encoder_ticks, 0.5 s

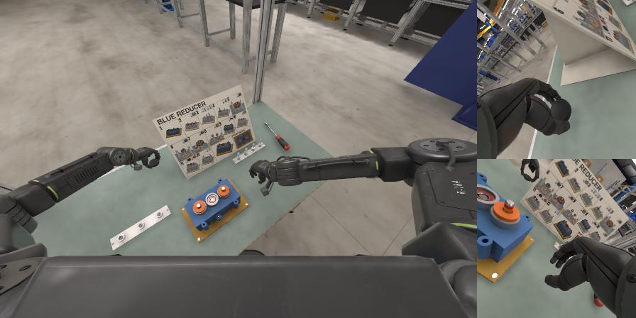R joints 73 45 -112 122 24 -50 68, 415 -74 981, 0 0 -100, 81 59 0, 22, tips 13 22 105, 20 57 105, 5 57 105, -8 34 56, -18 33 50. L joints 39 63 -66 76 82 -27 -13, 531 401 918, 0 0 -100, -95 33 0, 38, tips 13 -15 105, 20 -66 105, 5 -66 105, -9 -35 47, -18 -35 43. Torso joints 892. Base. Head 0 56. Camera 125 1 1550, 56 0 -83, 0 -100 0
2881,2557,779,3438,2320,1484,2827,22,13,22,105,20,57,105,5,57,105,-8,34,56,-18,33,50,2493,2763,1300,2915,2976,1743,1902,38,13,-15,105,20,-66,105,5,-66,105,-9,-35,47,-18,-35,43,892,0,0,2048,2048,2684

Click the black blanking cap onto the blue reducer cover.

2882,2557,779,3438,2320,1484,2826,21,13,22,105,20,56,105,5,57,105,-9,34,56,-18,33,50,2448,2850,1308,3120,3095,1702,1662,24,14,-26,103,20,-60,105,5,-59,104,-9,-35,47,-18,-35,43,892,0,0,2048,2047,2684
